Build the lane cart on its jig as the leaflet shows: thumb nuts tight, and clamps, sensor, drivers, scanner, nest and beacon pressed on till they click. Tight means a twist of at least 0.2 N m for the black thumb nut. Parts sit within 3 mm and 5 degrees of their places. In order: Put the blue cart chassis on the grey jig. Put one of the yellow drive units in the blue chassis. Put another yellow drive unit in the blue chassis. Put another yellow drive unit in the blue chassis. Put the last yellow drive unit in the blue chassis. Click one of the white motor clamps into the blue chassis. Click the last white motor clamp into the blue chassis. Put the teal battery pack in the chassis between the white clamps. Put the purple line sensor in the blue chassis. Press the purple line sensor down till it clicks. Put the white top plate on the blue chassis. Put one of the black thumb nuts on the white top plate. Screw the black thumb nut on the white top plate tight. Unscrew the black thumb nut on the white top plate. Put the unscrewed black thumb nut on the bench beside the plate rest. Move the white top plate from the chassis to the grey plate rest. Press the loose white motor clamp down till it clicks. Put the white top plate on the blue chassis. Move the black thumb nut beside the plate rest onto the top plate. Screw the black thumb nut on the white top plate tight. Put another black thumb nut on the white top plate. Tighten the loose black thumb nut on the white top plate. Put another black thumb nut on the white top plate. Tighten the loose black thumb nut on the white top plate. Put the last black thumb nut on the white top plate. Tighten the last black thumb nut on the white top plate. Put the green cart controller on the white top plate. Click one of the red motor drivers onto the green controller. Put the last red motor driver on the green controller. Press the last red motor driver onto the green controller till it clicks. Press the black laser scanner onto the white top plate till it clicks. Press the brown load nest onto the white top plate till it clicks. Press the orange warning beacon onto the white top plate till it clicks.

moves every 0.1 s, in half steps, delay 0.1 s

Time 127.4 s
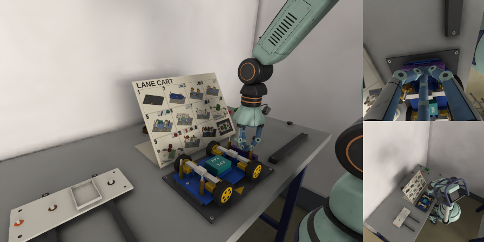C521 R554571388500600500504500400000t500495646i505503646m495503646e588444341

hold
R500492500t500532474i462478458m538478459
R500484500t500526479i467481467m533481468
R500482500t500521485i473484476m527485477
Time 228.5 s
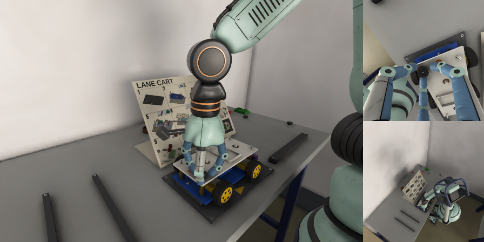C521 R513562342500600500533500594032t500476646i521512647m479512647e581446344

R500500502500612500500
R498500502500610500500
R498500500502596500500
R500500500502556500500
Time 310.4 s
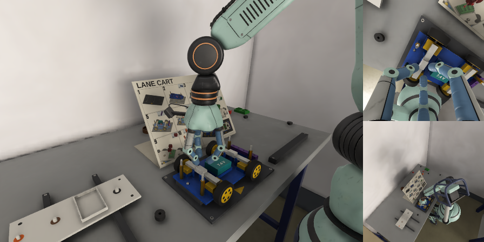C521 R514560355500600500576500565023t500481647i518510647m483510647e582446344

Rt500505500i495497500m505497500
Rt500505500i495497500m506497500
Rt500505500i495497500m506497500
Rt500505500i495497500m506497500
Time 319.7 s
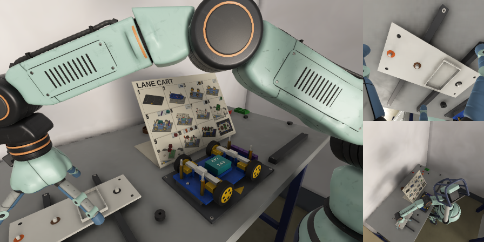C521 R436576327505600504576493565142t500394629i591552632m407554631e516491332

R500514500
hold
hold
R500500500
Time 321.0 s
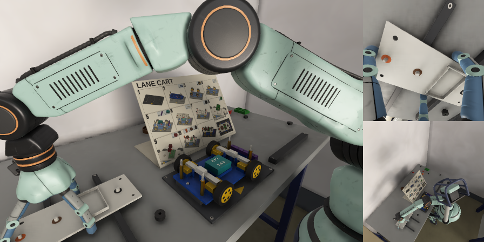C521 R436580327504600504575494566142t500403639i562535647m436537647e515491333

Rt500501499i495497499m508496499
Rt500500499i492496499m509495500
Rt500499499i490496499m512494500
Rt500498500i486495500m516493501
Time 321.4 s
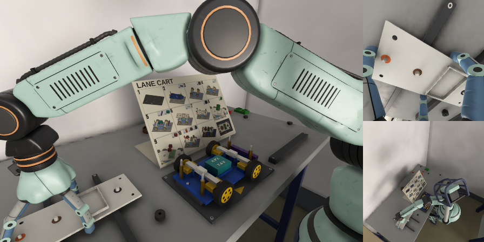C521 R436580327504600504575494566141t500402637i560533645m439534645e515491333

Ri484496501m520493501
Rt500509506i481497503m523493502
Rt500514508i480500504m524495502
hold
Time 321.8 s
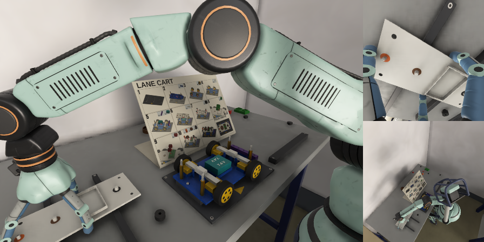C521 R436580327504600504575494566140t500402638i560532645m441532645e515491333

Rt500498498i494500502m504499502
R502498500t500495496i490497501m506496502
R504480503i487494501m509493503
R511454506t500499499i485494500m513493502
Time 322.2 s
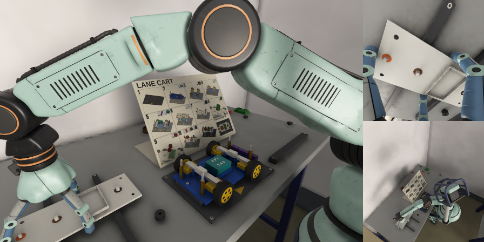C521 R436579327504600504575494566142t500401637i560534647m439533646e515491333

R532432523i484494500m518494502
R553424539t500504503i482496500m522496501
R559442543
R553466539
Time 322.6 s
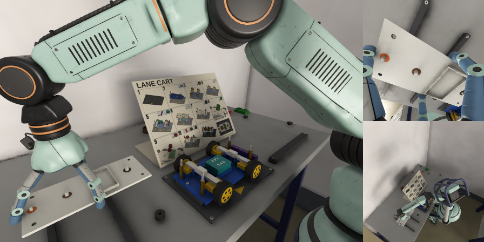C521 R444566333504600504575495566140t500401637i559532646m440531647e523480336

R555476542t500502501i497501501m505502500
R569476553t500504502i494502502m507503499
R592472570t500507504i491503503m511503499
R613470586t500510507i487501504m514501500
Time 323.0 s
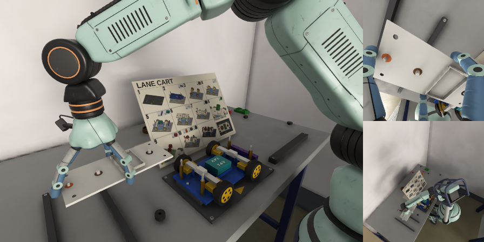C521 R458560343504600504575495566141t500403638i561534646m440535646e534468341

R622472594t500513507i483498503m516498501
R626478601t500512506i479494502m518493503
R624484603
R624488603
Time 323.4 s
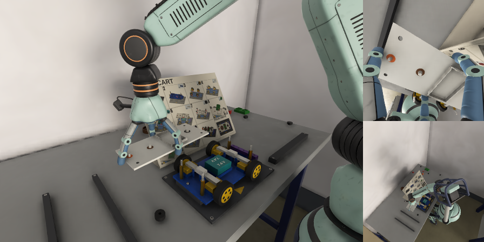C521 R484555364503600504575495566139t500410643i560538647m441538645e556455348

R626492605t500486490m505490502
R623496607t500482487m508485503
R621498606t500483487m513483503
R623500607t500496497m522488503
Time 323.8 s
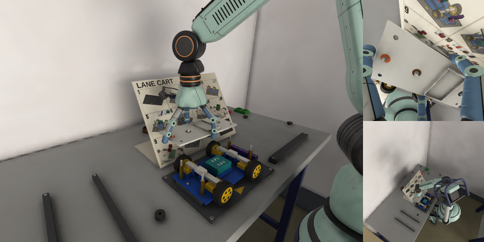C521 R515554390503600503575496566142t500393631i555534648m435526646e577448349

R622500604t500506505m529498502
R621498606t500513510m529504501
R619498606
R623500609t500507504m504509499
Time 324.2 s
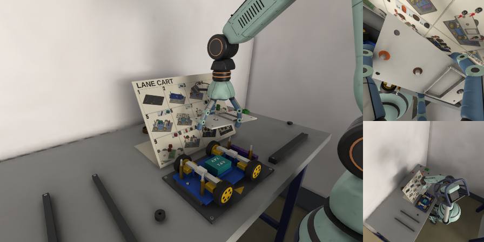C521 R538554409503600503575496566141t500399636i560536647m442528647e581447349

R623500607t500506503m504511498
R617500599501502496500t500507504m506511497
R602498580t500509505m514507499
R579500553t500505503m520499501
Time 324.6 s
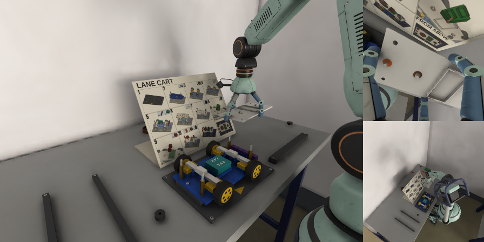C521 R564554431504600503576496565141t500406640i555534648m435541643e582448356

R538500504t500504503i486497501m521494503
R494498458
R450498414
R423498386
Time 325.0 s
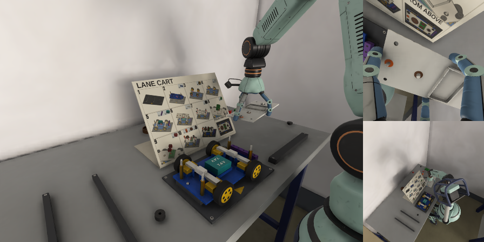C521 R569554428504600503576494565139t500408642i557534648m438543643e583448355

R411498376
R406498371
R404498368
R404498368
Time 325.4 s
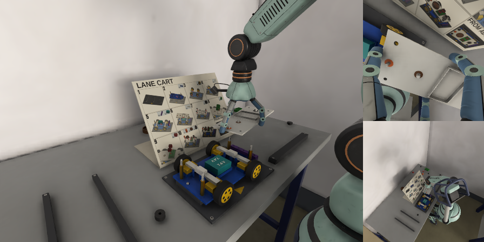C521 R549554401505600505576493565139t500408642i557534648m438543643e588444340

R403500366
R407500373
R415504385
R431508406498500502500
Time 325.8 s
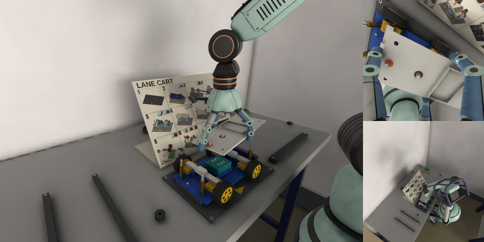C521 R529554373505600505576493565139t500408642i557534648m438543643e592444340

R455518440
R477526471
R492524490
R498514500
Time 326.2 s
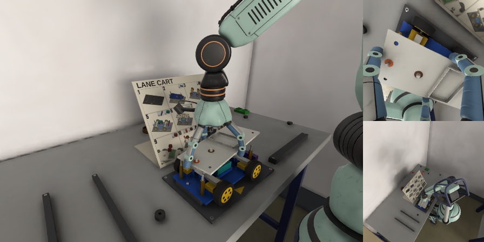C521 R521559362505600504576493565139t500408642i557534648m438543643e587445343

R500506500
hold
hold
hold
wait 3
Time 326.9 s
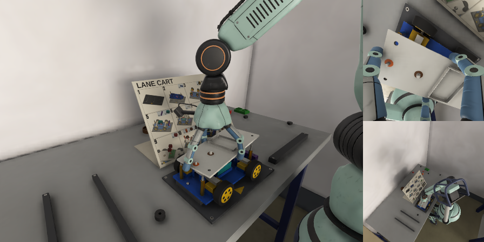C521 R521560361505600504576494565139t500408642i557534648m438543643e585445344

R496500499499504506500
R490500498500510512500
R490502498500510512500
R495504497498508510500
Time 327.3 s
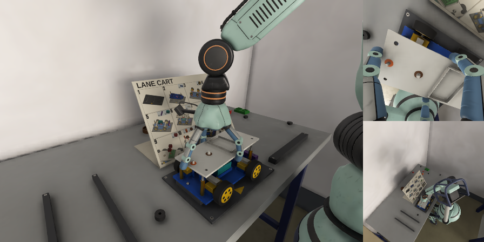C521 R520560361499600503579499561139t500408642i557534648m438543643e587445343

R496502499
R498500500
hold
hold
hold
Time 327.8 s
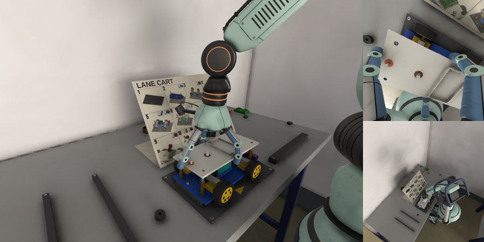C521 R519561361496600502580502559139t500408642i557534648m438543643e587445343

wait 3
R500498500
R500500500
R500506500
R502510500
R500510500
R500510500
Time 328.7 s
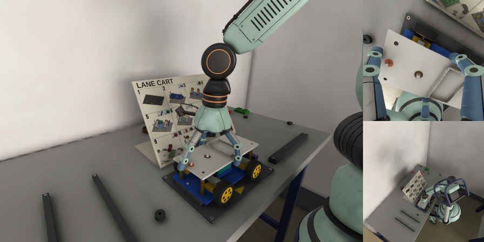C521 R519563361496600502580502559139t500408642i557534648m438543643e587445343

R500510500
R502510500
R502510500
R500512500
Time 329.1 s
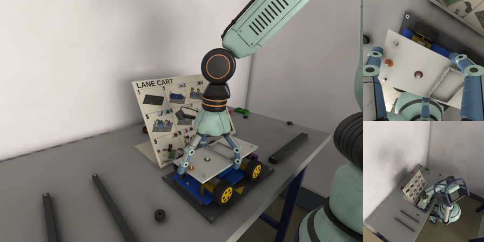C521 R519565361496600502580502559139t500408642i557534648m438543643e585445344

R500512500
R500508500
hold
R500500500
hold
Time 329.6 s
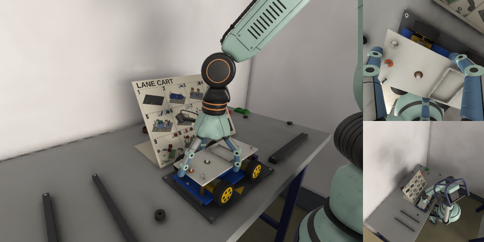C521 R519567361496600502580502559139t500408642i557534648m438543643e583445344

R500500500
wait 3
Rt500496497i490498501m512496502
Rt500499500i498500501m503499501
Rt500499499i501501500m499501500
Rt500498499i503502500m497502500
Rt500496497i507505500m493504500
Rt500489490i524514491m477509492
Rt500483485i530517484m473511487
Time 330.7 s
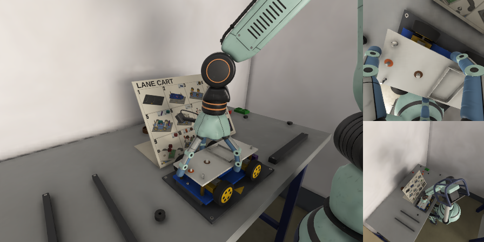C521 R519567361496600503580502559142t500404640i562536648m434545643e583445344

Rt500489489m480507489
Rt500499497m491502494
Rt500504503
Rm500499500
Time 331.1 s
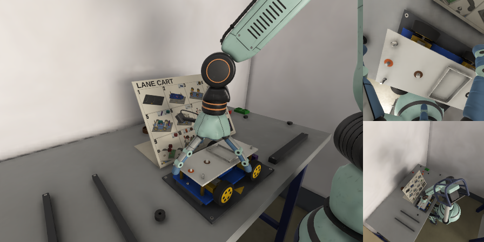C521 R519567361496600502580502559142t500392628i590552633m409554632e583445344

hold
Rt500501500
R500498500t500501500
hold
R500496500
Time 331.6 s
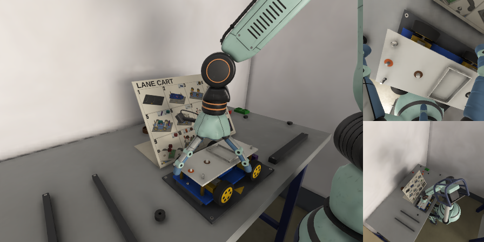C521 R519567361496600502580502559142t500395630i591553632m409553632e584445344

R500490500
R500478498
R502470498
R502466498
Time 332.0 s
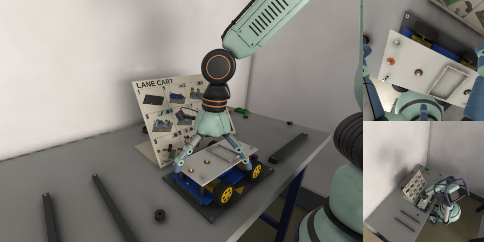C521 R519564361496600502580502559142t500395630i591553632m409553632e585445344

R502470500
R500482500
hold
hold
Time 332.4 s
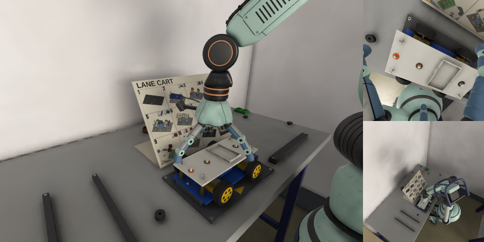C521 R519558361496600503580502559142t500395630i591553632m409553632e590444342

R500478498500480500500t500502502i499499501m502498502
R499454496500458498500t500511509i490494507m511493508
R494440491502434498500t500512509
R487436485503416496500t500512509i491495507m509495507
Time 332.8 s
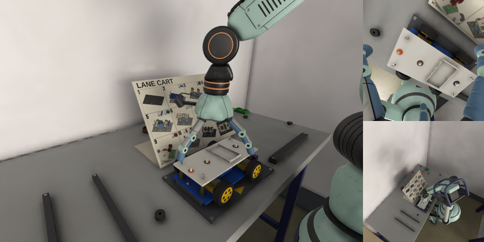C521 R519553360496600502570501571142t500398633i589551634m412551634e593444341

R478446477503408496500t500510507i489494508m511494508
R471462472501408496500t500509506i489494508m510494507
R471480472501422496500t500509505i488493506m511494506
R474492476500438498500t500508503i489493503m510494503
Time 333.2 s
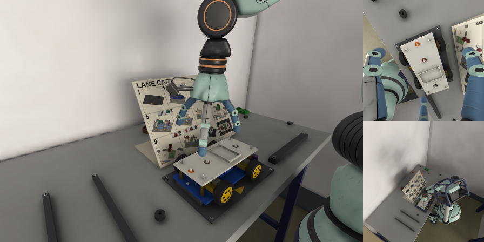C521 R515542355497600502511498599142t500413644i576544644m425543644e595444342

R473498474500440498500t500507501i490494501m509495501
R469500471500436498500t500506500i489494500m510494500
R464502466500424498500t500505500i490494500m509494500
R457500459500410498500t500509500i490494500m510494500
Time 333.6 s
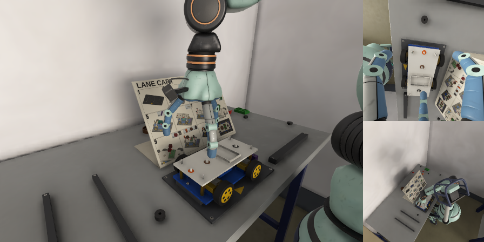C521 R509541349498600502463498593131t500423647i562536647m437536647e590444343

R454500456500404498500t500510500i490494500m510494500
R455500458500410500500t500509500i490494500m510495500
R466502467500426500500t500508500i490494500m510495500
R473502474500440500500t500508500i490494500m510494500
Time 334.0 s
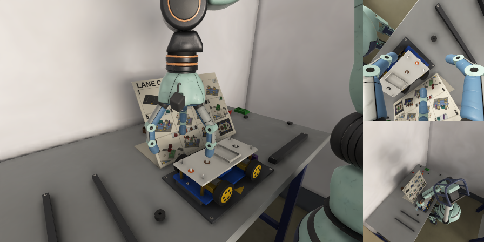C521 R499541340498600501413498548105t500434647i550528647m449529647e581446344

R474504476498442500500t500509500i489494500m510494500
R473510474498434498500t500509500i489494500m510494500
R473526472500420498500t500510500i489494500m510494500
R473544474500408500500t500509500i489494500m511494500
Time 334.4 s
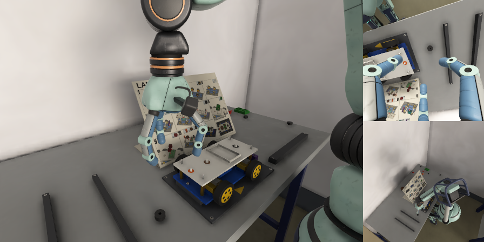C521 R493542335499600500400499502079t500445647i537521647m461522647e574447343

R480564480500404500500t500511500i490494500m511494500
R486580487500406500500t500512500i495497500m505497500
R493584493498416500500t500512500i496498500m505497500
R498574500498432500500t500513500
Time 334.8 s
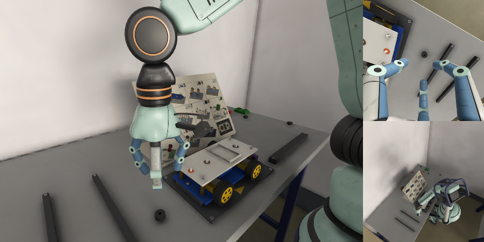C521 R489555330500600500423500436053t500458647i526515647m473516647e564450341

R502552500500456500500t500504499i494496498m507496498
R502528500500476500500t500515495i481489491m520488491
R502512500500488500500t500505498i495497498m505497498
Rt500513496i490494495m511494495
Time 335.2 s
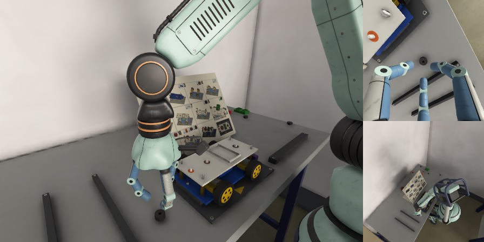C521 R489567330500600500451500413032t500470646i518510644m481511645e557453341

Rt500496503i511507505m489507505
Rm490506504
hold
hold
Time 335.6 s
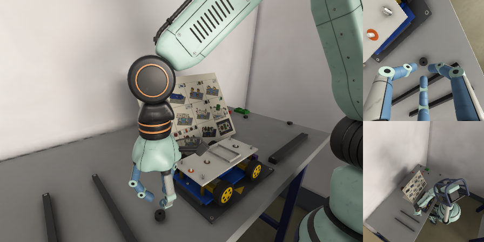C521 R489567330500600500453500412031t500474646i520511645m481511645e557453341

hold
hold
R496520501
R494542501
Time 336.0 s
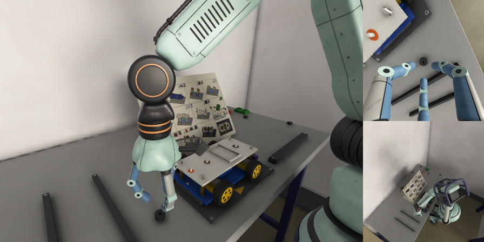C521 R488569330500600500453500412039t500472647i524514647m476514646e556454341

R496550501502502500500
R500546502
R502534500
R500518500
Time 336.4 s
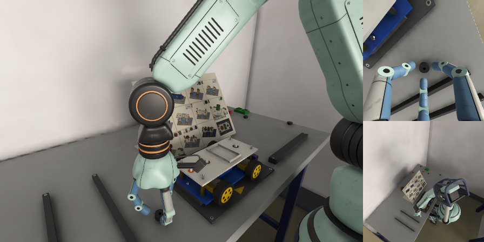C521 R488578330500600500452500412039t500472647i524514647m476514646e551456341

R500508500
hold
hold
Rt500506500i496497500m504497500
hold
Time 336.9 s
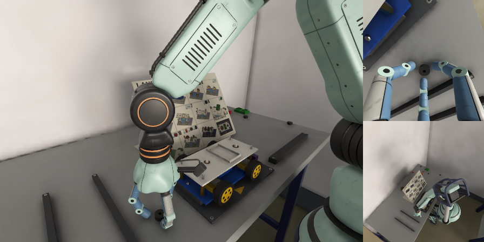C521 R488580330500600500452500412039t500472647i524514647m476514647e549457341

Rt500506500i495497500m504497500
Rt500506500i495497500m504498500
Rt500506500i495497500m504498500
Rt500506500i495497500m504498500
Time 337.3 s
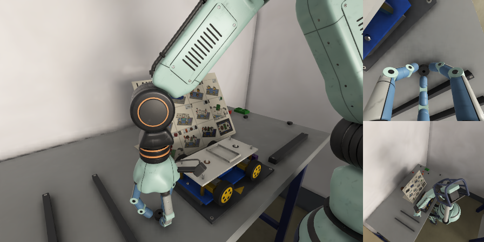C521 R488580330500600500452500412025t500480647i518510647m481511647e549457341

Rt500506500i495497500m505498500
Rt500503498i496498498m503498498
Rt500507496i491495495m508495496
Rt500511494i486492492m513492493
